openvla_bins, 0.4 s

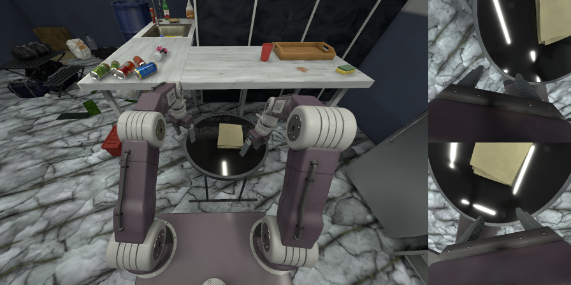R 176 37 714, -18 62 76, 82 -33 46, 86. L -148 -33 746, 4 65 76, 83 40 -38, 85. Camera 1225, 0 -64 -77

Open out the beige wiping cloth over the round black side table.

98 115 149 142 83 98 179 129 120 136 131 166 170 174
